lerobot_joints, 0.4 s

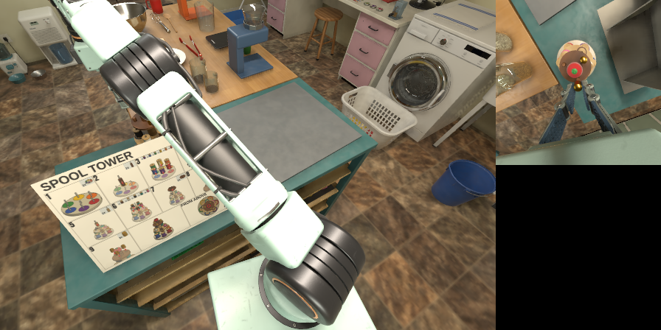R joints -32 59 -19 31 16 91 110, 633 301 258, 0 -1 -100, -100 -3 0, 18. Torso joints 430. Base. Head -18 54. Camera -10 113 696, 56 -18 -81, -30 -95 0
{"j1.pos": -31.9, "j2.pos": 59.4, "j3.pos": -19.4, "j4.pos": 31.3, "j5.pos": 16.3, "j6.pos": 91.0, "j7.pos": 110.2, "grip.pos": 13, "t1.pos": 430.3, "forward.pos": 0.0, "left.pos": 0.0, "turn_left.pos": 0.0, "pan.pos": -17.5, "tilt.pos": 54.4}

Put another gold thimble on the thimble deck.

{"j1.pos": -32.8, "j2.pos": 59.2, "j3.pos": -19.1, "j4.pos": 38.1, "j5.pos": 16.4, "j6.pos": 84.4, "j7.pos": 109.2, "grip.pos": 11, "t1.pos": 430.3, "forward.pos": 0.0, "left.pos": -0.1, "turn_left.pos": 0.0, "pan.pos": -17.5, "tilt.pos": 54.3}
